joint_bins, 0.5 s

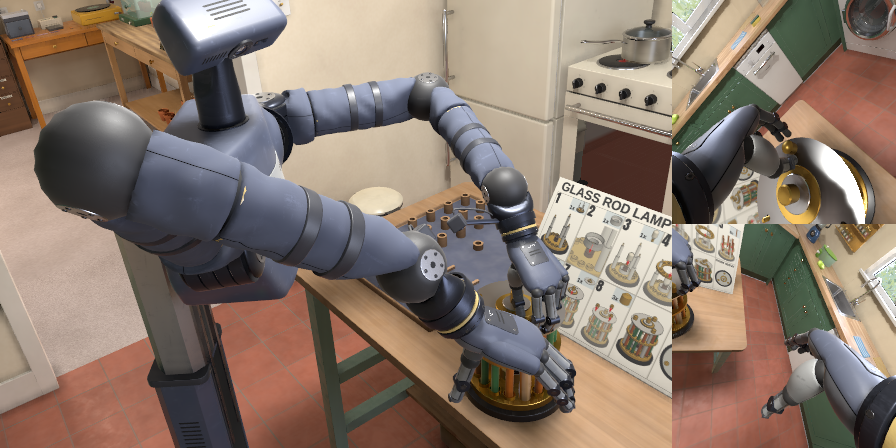R joints 6 135 -21 133 87 -22 49, 413 -372 340, 0 0 -100, 100 0 0, 96, tips 15 -12 123, 21 106 124, 4 106 125, -13 107 122, -28 104 102. L joints 90 17 -103 92 -97 40 -169, 513 -85 209, 0 0 -100, -38 93 0, 30, tips 15 -24 125, 24 -68 125, 6 -69 126, -10 -40 66, -21 -39 59. Torso joints 780. Base. Camera 287 -917 892, -8 87 -49, 99 3 -11

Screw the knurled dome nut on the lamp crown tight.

128 128 128 128 128 128 128 255 128 128 128 128 128 128 128 128 128 128 128 128 128 128 128 132 126 123 139 86 135 200 80 128 128 128 128 128 128 128 128 128 128 128 128 128 128 128 128 128 128 128
